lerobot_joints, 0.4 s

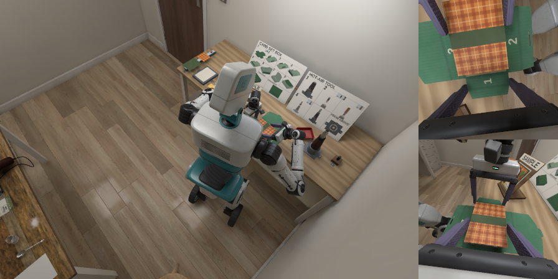R joints 0 40 -3 124 -101 77 -45, 389 -143 58, 23 73 -64, 95 -30 1, 107. L joints 62 10 -72 90 -119 101 -34, 428 -5 12, 0 -1 -100, -95 30 0, 121. Torso joints 316. Base. Camera -552 -260 1365, 44 27 -85, 51 -86 -1
{"right_j1.pos": -0.4, "right_j2.pos": 39.8, "right_j3.pos": -3.3, "right_j4.pos": 123.6, "right_j5.pos": -100.7, "right_j6.pos": 76.8, "right_j7.pos": -44.5, "right_grip.pos": 84, "left_j1.pos": 61.5, "left_j2.pos": 9.6, "left_j3.pos": -71.5, "left_j4.pos": 90.2, "left_j5.pos": -118.7, "left_j6.pos": 101.4, "left_j7.pos": -34.4, "left_grip.pos": 94, "t1.pos": 315.7, "forward.pos": 0.0, "left.pos": 0.0, "turn_left.pos": 0.0}

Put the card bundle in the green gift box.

{"right_j1.pos": 0.6, "right_j2.pos": 38.5, "right_j3.pos": -5.7, "right_j4.pos": 123.1, "right_j5.pos": -102.5, "right_j6.pos": 76.0, "right_j7.pos": -43.8, "right_grip.pos": 79, "left_j1.pos": 61.3, "left_j2.pos": 9.6, "left_j3.pos": -71.6, "left_j4.pos": 89.9, "left_j5.pos": -118.8, "left_j6.pos": 101.1, "left_j7.pos": -34.6, "left_grip.pos": 90, "t1.pos": 315.6, "forward.pos": -0.1, "left.pos": 0.1, "turn_left.pos": 0.0}
